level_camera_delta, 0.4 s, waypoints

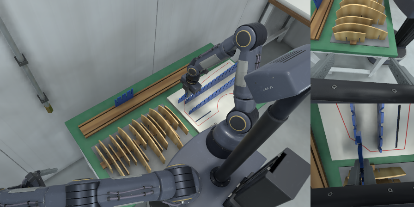R 239 1061 784, 0 100 0, 61 0 -79, 5. L -322 980 269, 61 64 46, 61 0 -79, 110. Base. Camera 1191, 5 83 56, 100 -5 0

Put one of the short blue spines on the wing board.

R599509449500500500495 L500500500500500500500 B500500500
